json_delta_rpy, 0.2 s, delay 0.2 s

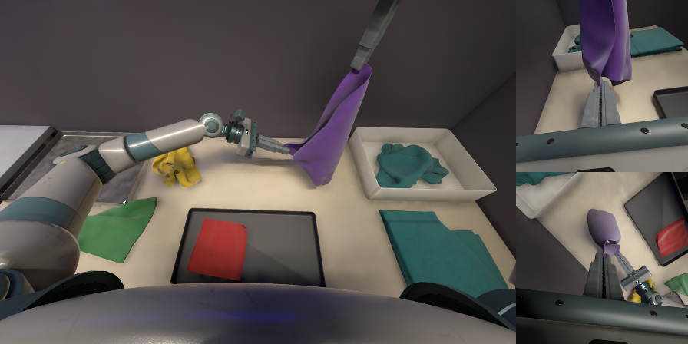R 557 -206 483, 1 7 -100, -69 72 5, 2. L 558 -80 191, 0 -92 -40, -100 0 0, 2. Base. Camera 128 2 678, 56 2 -83, 3 -100 0

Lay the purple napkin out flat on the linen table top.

{"right": {"position": {"x": -12.4, "y": 1.3, "z": -1.6}, "rotation": {"roll": 1.9, "pitch": -1.5, "yaw": 7.2}, "grip": 0.02}, "left": {"position": {"x": -11.8, "y": 29.4, "z": 21.2}, "rotation": {"roll": 7.0, "pitch": 0.2, "yaw": -0.1}, "grip": 0.00}}
